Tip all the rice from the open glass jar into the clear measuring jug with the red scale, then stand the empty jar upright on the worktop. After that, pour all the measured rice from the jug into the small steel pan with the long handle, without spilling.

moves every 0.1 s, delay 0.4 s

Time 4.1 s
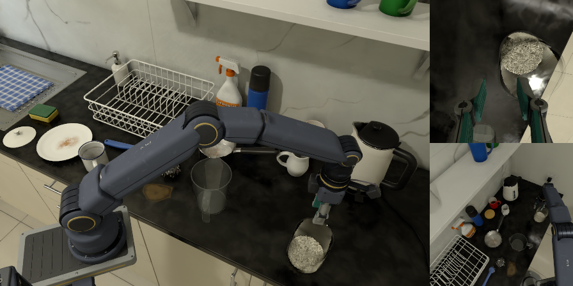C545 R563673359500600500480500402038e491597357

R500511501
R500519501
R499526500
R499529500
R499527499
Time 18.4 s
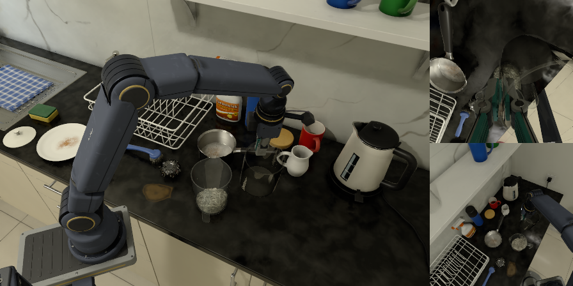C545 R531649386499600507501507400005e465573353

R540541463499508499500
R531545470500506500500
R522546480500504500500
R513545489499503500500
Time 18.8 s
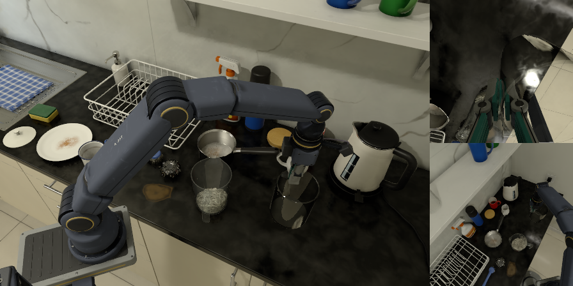C545 R553663367500600501486501401005e481584352

R506542496
R502534500
R500524501
R499514500500500500500
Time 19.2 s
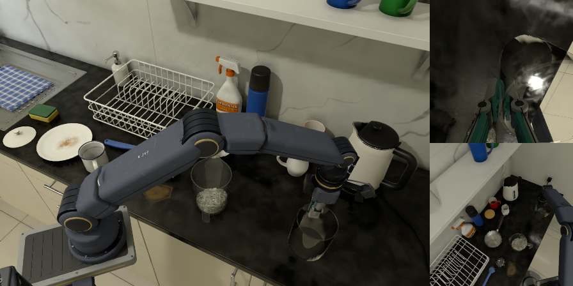C545 R562680360500600501480501402005e492597349

R499506500
hold
hold
R500499500
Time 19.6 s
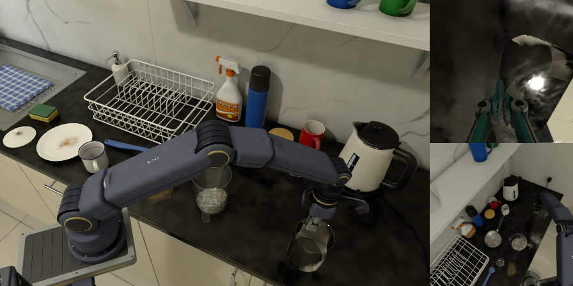C545 R563691360500600501480501402005e496602349

hold
R500499500501500500500
hold
R500499500
hold
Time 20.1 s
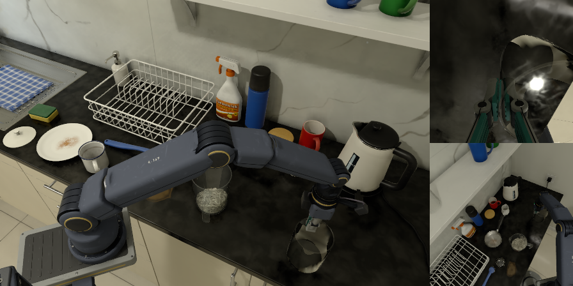C545 R562692360500600501480501402005e496603350

hold
hold
R500499500501500500517
R500500500500500500500
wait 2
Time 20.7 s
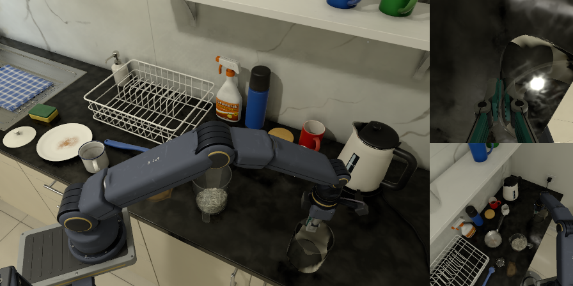C545 R562691360500600501480501402005e496602349

hold
hold
hold
hold
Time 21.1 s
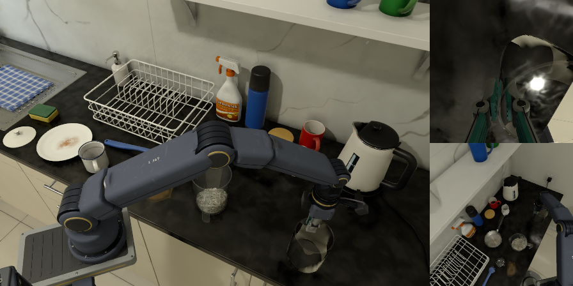C545 R562691360500600501480501402016e496602349

R500498500499500500515
R500494500
R500481500499500500500
R500468500
R500459501
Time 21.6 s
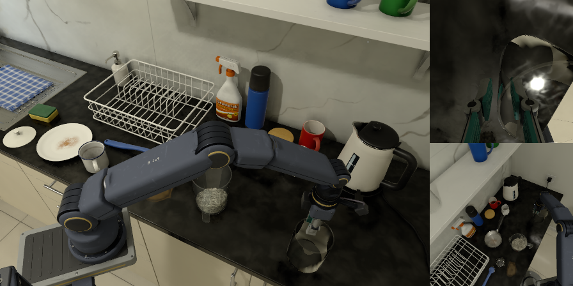C545 R562691360500600500480501402023e496602350

R500457501
R499465500
R496477500500498500500
R487489504501494500500
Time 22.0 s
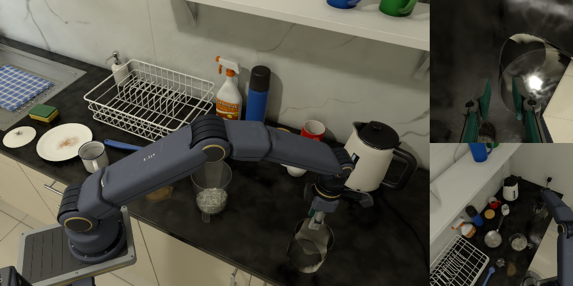C545 R562678360500600500480500402034e492597350

R477496509501489500500
R465499513501484500500
R455499517501480501500
R450499520502477501500
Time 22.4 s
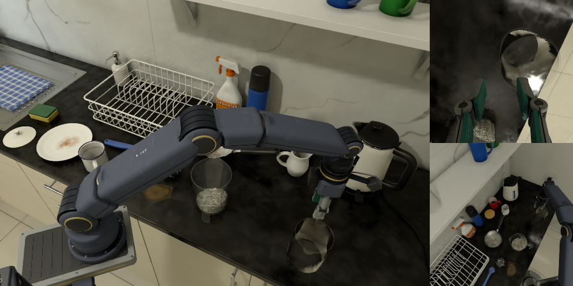C545 R560667361501600500484501401038e488591349

R448499521502476501500
R447500521502476501500
R448501522502476501500
R449500521501476501500
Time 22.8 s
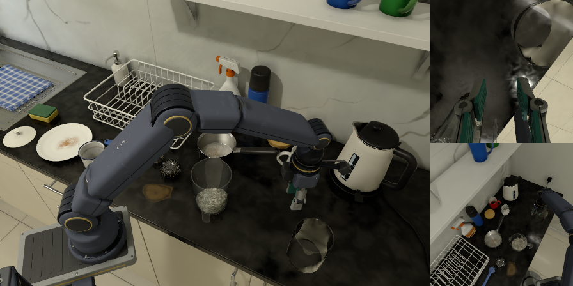C545 R542667368500600503513503401038e476579349

R451499520501477502500
R459499517501481502500
R469501513501486502500
R482501508501491501500
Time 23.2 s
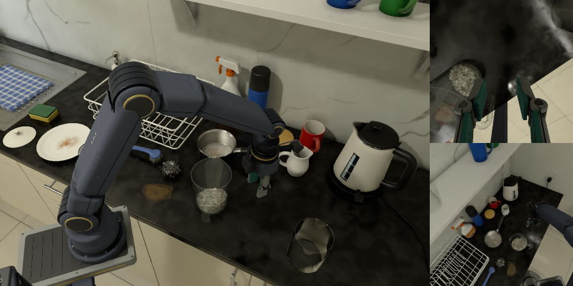C545 R516667379498600505552505415038e462570349

R491500504501496501500
hold
R499500500
hold
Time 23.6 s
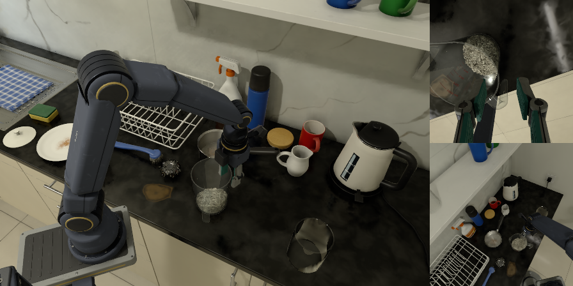C545 R504667384496600505567507426038e454567349

hold
R500502500
R500505500
R500512500
R500519501
